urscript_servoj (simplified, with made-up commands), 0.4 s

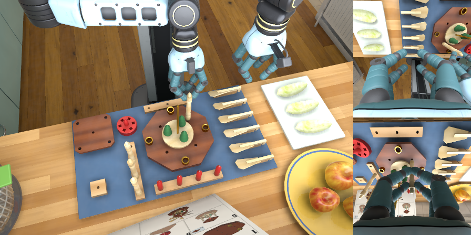R joints 90 10 -89 94 -104 87 165, 462 56 153, 25 4 -97, -17 98 -1, 0, tips 19 -6 130, 19 5 131, -19 12 131, -19 -13 131. L joints 109 51 -98 103 -77 94 -28, 470 212 230, 0 -1 -100, 18 -98 1, 20, tips 19 18 131, 19 -18 131, -19 -17 131, -19 18 131. Torso joints 786. Base. Camera 886 -4 738, -51 4 -86, 8 100 0
right: servoj([1.5708, 0.1665, -1.5616, 1.6384, -1.8198, 1.5168, 2.8724])
right: rq_move(255)
right: set_thumb([0.019, -0.006, 0.130])
right: set_index([0.019, 0.005, 0.131])
right: set_middle([-0.019, 0.012, 0.131])
right: set_ring([-0.019, -0.013, 0.131])
left: servoj([1.9050, 0.8894, -1.7143, 1.7928, -1.3432, 1.6322, -0.4974])
left: rq_move(210)
left: set_thumb([0.019, 0.018, 0.131])
left: set_index([0.019, -0.018, 0.131])
left: set_middle([-0.019, -0.017, 0.131])
left: set_ring([-0.019, 0.018, 0.131])
set_torso([0.786])
set_base([0.000, 0.000, 0.0000])

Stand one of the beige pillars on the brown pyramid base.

right: servoj([1.5625, 0.1670, -1.5694, 1.6421, -1.8287, 1.5094, 2.8778])
right: rq_move(254)
right: set_thumb([0.019, 0.000, 0.127])
right: set_index([0.019, -0.006, 0.125])
right: set_middle([-0.019, -0.001, 0.126])
right: set_ring([-0.019, -0.001, 0.126])
left: rq_move(209)
left: set_middle([-0.019, -0.018, 0.131])
